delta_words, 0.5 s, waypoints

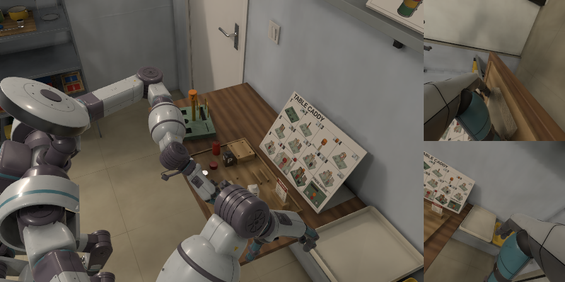R 162 785 476, 0 100 0, 96 0 28, 119, tips 21 -14 152, 30 130 154, 6 130 155. L 37 1091 893, 64 71 30, -43 0 90, 71, tips 22 4 153, 21 -119 154, 9 -55 82. Camera 1122, 0 67 74, 100 0 0

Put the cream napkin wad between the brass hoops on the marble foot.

R right 0t500500500m500500500 L left 1 up 47 near 1 close 15t500487502i501512502m500500497
